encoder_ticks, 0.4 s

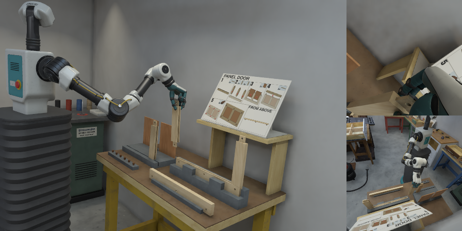R joints 38 44 93 23 -96 3, 506 -545 358, -7 -26 -96, 97 -25 0, 14, tips 15 26 124, 24 56 126, 6 56 125, -10 42 57, -22 41 51. Torso joints 460. Base. Camera -777 -1427 607, 80 57 -19, 59 -80 8
2479,2548,3110,2307,955,2077,14,15,26,124,24,56,126,6,56,125,-10,42,57,-22,41,51,460,0,0,2048

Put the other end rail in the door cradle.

2418,2637,3031,2399,1070,2069,0,16,40,121,23,49,123,6,50,122,-10,42,56,-22,41,51,460,0,0,2048
